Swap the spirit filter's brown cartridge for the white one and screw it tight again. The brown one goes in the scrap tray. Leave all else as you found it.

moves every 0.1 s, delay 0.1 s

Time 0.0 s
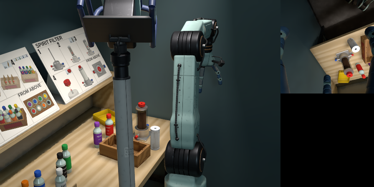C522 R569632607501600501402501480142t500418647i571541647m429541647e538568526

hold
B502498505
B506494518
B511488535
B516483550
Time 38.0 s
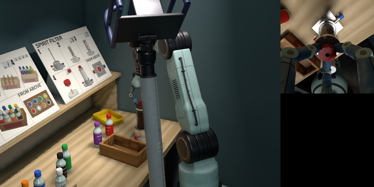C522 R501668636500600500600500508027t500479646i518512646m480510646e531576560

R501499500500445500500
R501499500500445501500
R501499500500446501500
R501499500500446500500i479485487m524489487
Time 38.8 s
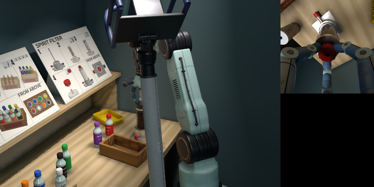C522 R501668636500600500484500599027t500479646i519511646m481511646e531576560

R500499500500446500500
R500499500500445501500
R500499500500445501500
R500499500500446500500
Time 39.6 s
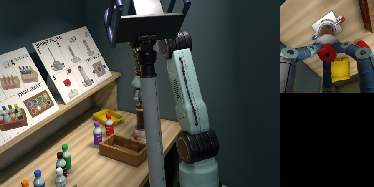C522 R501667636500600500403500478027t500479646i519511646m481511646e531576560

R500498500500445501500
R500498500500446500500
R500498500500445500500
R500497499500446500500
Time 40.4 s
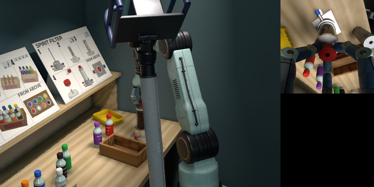C522 R501667636500600500517500401027t500479646i519511646m481511646e532576560

hold
hold
R500493500
R501487500
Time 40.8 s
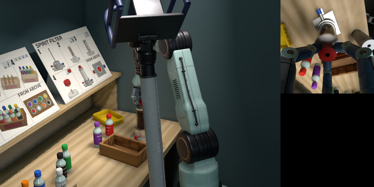C522 R501665636500600500518500402027t500479646i519511646m481511646e532575559

R507487500500502500500
R515490501500503500500
R527497503500504500500
R536504503500506500500
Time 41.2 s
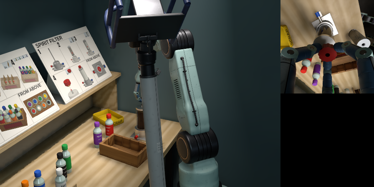C522 R507662636500600500514500401027t500479646i519511646m481511646e534574558

R538515503500507500500
R535526502500507499500
R528536502500508499500
R522542502500508499500
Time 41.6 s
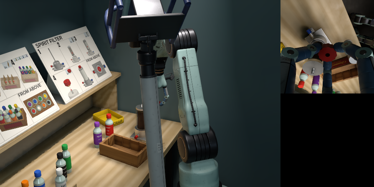C522 R522672637500600500503500400027t500479646i519511646m481511646e537575560

R516545501500508499500
R511548501500508500500
R507549500501508500500
R505547500501507499500
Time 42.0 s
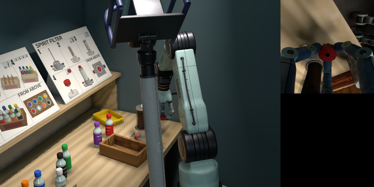C522 R528693638500600500491500400027t500479646i519511646m481511646e537580569

R503540500500506500500
R501531500500504500500t500519491i479485487m523487486
R500523499
R500515499501501500500
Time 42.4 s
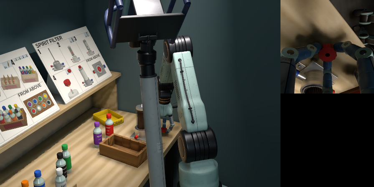C522 R529708638500600499484499401027t500479646i519510646m481511646e536585576

R500507500
hold
hold
Rt500515494i483489491m517490491
R500501500500501500500t500505498i494496497m506496497
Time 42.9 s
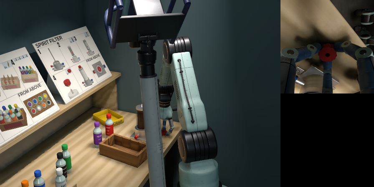C522 R529709638500600500484500401027t500479646i519510646m481511646e536586577

Rt500499500i501500500m499500500
R500500500t500497500i503501500m498502500
R500494500t500495500i504502500m496502500
R500485500500499500500t500497500i501501500m498501500
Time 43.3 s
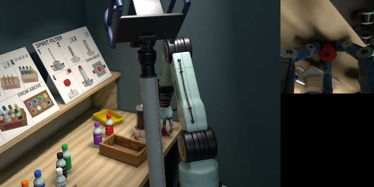C522 R529709638500600500483500401034t500476647i522512646m479513646e536585576

R500471500t500492500i506504500m493504500
R499461500t500481500i516510500m483509501
R497454500m485509501
R496451500i511507500m489506500
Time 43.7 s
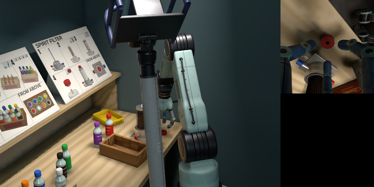C522 R528692638500600501484501401063t500459647i534519646m466520647e537579568

R493451500
R489452500m498501500
R484456499
R478462499
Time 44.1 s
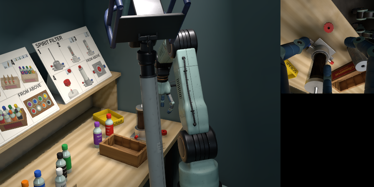C522 R523671637500600501484501401073t500455647i538522646m462522647e537574559

R473477498
R468488498
R464496498
R464501497
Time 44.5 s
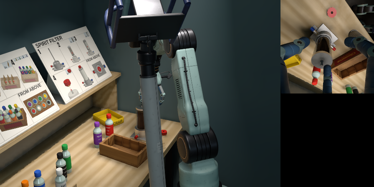C522 R510664636501600500484501401073t500455647i538522646m461523647e534574558

R472509498
R482516499
R491522499
R498524499
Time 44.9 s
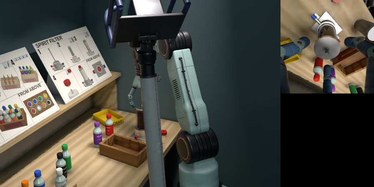C522 R501671636500600500484500401073t500455647i538522646m461523647e531576561

R501520500
R501513500
R500507500
hold
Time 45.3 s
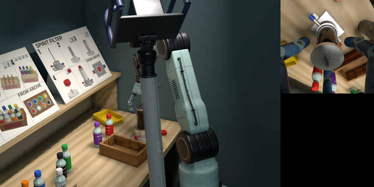C522 R501677636500600500484500401073t500455647i538522646m461523647e530578563

hold
Rt500505500i496498500m504497500
hold
Rt500505500i496498500m504497500
Rt500505500i496498500m505497500
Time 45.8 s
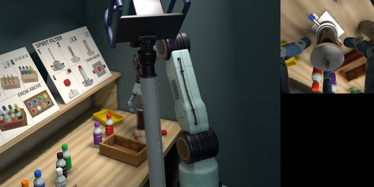C522 R501677636500600500484500401066t500459647i536521646m464520647e530578563

Rt500505500i496498500m505498500
Rt500505500i496497500m505498500
Rt500505500i496497500m505497500
Rt500505500i496497500m500499500
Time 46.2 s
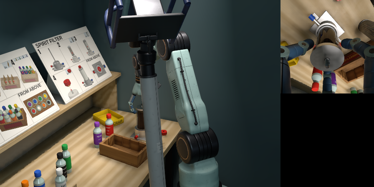C522 R501677636500600500484500401056t500464647i532518646m469518647e530578563

Rt500500499i496498500
Rt500506498i493496498m508495497
Rt500512496i486492495m518490494
Rt500518494i480488491m524487490
